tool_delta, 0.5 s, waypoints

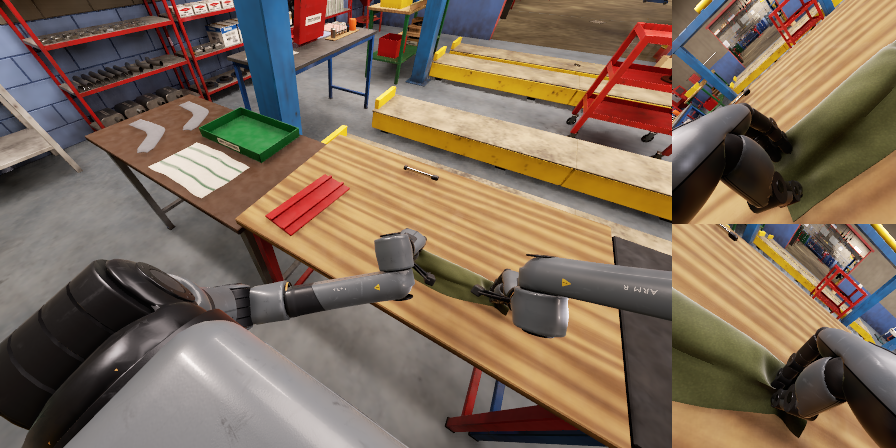R 409 600 270, 7 99 9, 59 -11 80, 0, tips 16 37 124, 24 53 125, 6 52 125, -13 48 121. L 212 600 386, 9 99 12, -59 15 -79, 34, tips 16 -21 124, 26 -72 125, 6 -72 125, -13 -40 67. Base. Camera 622, 0 76 65, 100 0 0

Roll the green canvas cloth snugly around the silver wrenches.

R499500503500500500500t501512496i499493498m500497499r500500500 L500499505500500500500t500500500i500501500m500501500r500500499 B500500500
